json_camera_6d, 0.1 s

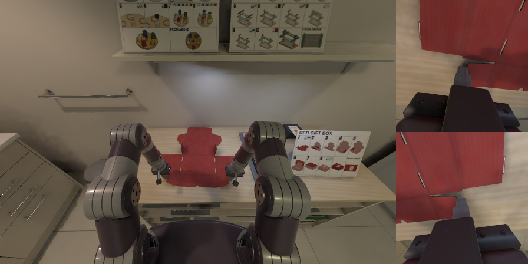R 198 284 813, -7 67 74, 100 8 2, 0. L -202 277 823, 8 67 74, 100 -3 -7, 0. Base. Camera 797, 0 -72 -69
{"right": {"position": [0.198, 0.284, 0.813], "rotation": [0.041, -0.738, 0.674, 0.997, 0.076, 0.023], "gripper": 0.000}, "left": {"position": [-0.202, 0.277, 0.823], "rotation": [0.024, -0.738, 0.674, 0.997, -0.033, -0.072], "gripper": 0.000}, "base": [0.000, 0.000, 0.000]}

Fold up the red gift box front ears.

{"right": {"position": [0.185, 0.270, 0.800], "rotation": [0.041, -0.740, 0.671, 0.978, 0.167, 0.125], "gripper": 0.000}, "left": {"position": [-0.188, 0.263, 0.808], "rotation": [0.017, -0.736, 0.676, 0.978, -0.130, -0.166], "gripper": 0.000}, "base": [0.000, 0.000, 0.000]}
